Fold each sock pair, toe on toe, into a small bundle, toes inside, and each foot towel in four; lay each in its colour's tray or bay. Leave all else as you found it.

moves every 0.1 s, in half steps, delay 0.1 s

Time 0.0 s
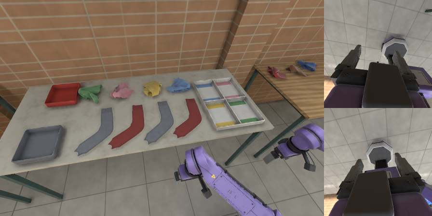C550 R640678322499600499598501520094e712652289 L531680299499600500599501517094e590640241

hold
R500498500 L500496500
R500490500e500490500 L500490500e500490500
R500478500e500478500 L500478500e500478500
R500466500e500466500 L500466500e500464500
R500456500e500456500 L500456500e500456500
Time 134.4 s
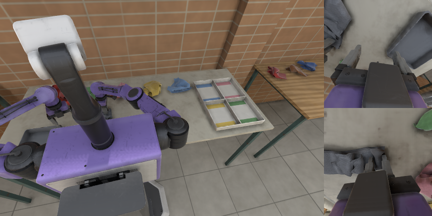C550 R402721426499600493479506598025e472643385 L364691383501600501413501450094e323630309

R499504498500500500500
hold
hold
hold
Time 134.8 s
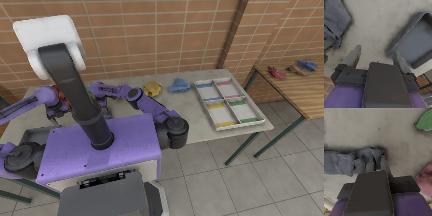C550 R402721426499600494480506598019e471643385 L364691383501600501413501450094e323630309

R502504499500500500492
hold
hold
hold
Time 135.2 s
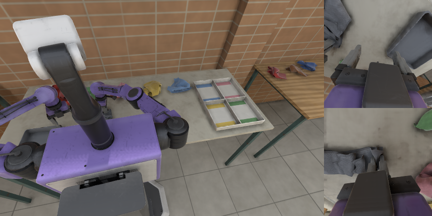C550 R402721426499600494479506598012e472643385 L364691383501600501413501450094e323630309

R500504500500500500495
hold
hold
hold
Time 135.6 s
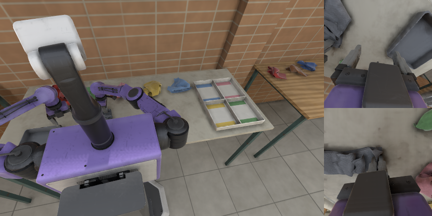C550 R402721426499600494479506598008e472643385 L364691383501600501413501450094e323630309

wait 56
R502494495500502500500
R503482490502502499500
R505468485504502498500e530470526
R505456485504504498500e528470525
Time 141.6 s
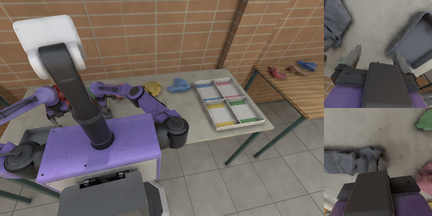C550 R403719425499600495480505598008e475640388 L364692383501600501413501450094e323630309

R505452485504504498500e528466521
R502452484504502498500
R501458487504502498500
R502466488503502497500
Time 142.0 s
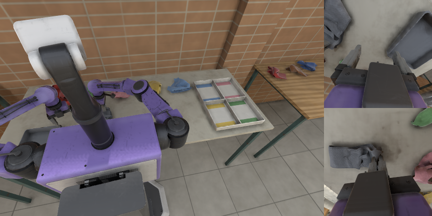C550 R403711422500600497482503598008e478635391 L364691383501600501413501450094e323630309

R501478493
hold
hold
hold
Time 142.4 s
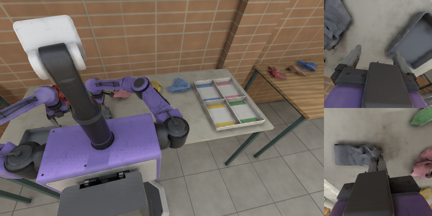C550 R403708421501600498483502598008e479631391 L364691383501600501413501450094e323630309

R501492491503502501500
R501482480507504501500
R502472473509506501500
R504470468509506501500
R503474466509506501500
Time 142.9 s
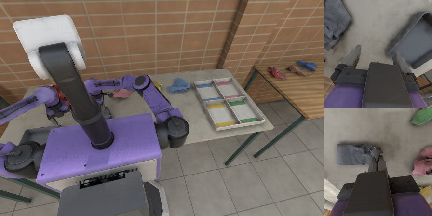C550 R403705419501600502485499599008e481628392 L364691383501600501413501450094e323630309

R503482466509506501500
R504492464511506500500e512474502
R507500458513506501500 Le500504500
R507502454515506500500
